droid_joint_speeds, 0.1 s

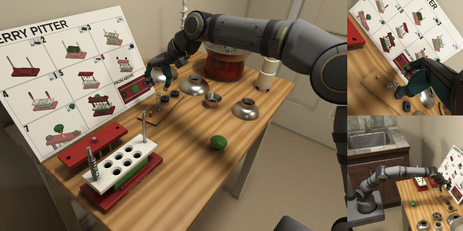R joints 45 38 39 67 -8 47 -25, 612 -152 98, 0 0 -100, 99 15 0, 34, tips 13 16 104, 20 62 105, 5 62 105. Torso joints 389. Base. Camera 230 303 456, 45 -64 -62, -79 -61 5

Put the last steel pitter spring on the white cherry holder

[0.03, 0.05, -0.02, 0.21, 0.00, -0.24, -0.04, 0.58, 0.000, 0.000, 0.000, 0.000, 0.000, 0.000, 0.000, 0.000, 0.000, -0.001, 0.000, 0.000, 0.00]
